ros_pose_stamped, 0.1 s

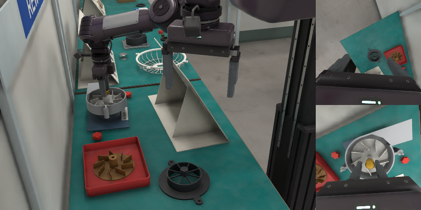R 479 -402 901, 0 0 -100, -36 -93 0, 38. L 344 238 1208, 0 0 -100, 82 -57 0, 110. Base. Camera 562 795 1514, -20 -84 -50, -97 26 -4
right_pose: {position: {x: 0.4791, y: -0.4019, z: 0.9009}, orientation: {x: -0.983, y: 0.182, z: 0.000, w: 0.001}}
right_gripper: {position: 0.0378}
left_pose: {position: {x: 0.3441, y: 0.2377, z: 1.2077}, orientation: {x: 0.887, y: 0.462, z: 0.000, w: 0.000}}
left_gripper: {position: 0.1100}
base: {forward: 0.0000, left: 0.0000, turn_left: 0.000}

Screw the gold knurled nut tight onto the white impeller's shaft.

right_pose: {position: {x: 0.4790, y: -0.4019, z: 0.9012}, orientation: {x: -0.992, y: 0.129, z: 0.001, w: 0.001}}
left_pose: {position: {x: 0.3441, y: 0.2374, z: 1.2076}, orientation: {x: 0.887, y: 0.462, z: 0.000, w: 0.001}}
base: {forward: -0.0001, left: 0.0000, turn_left: 0.000}
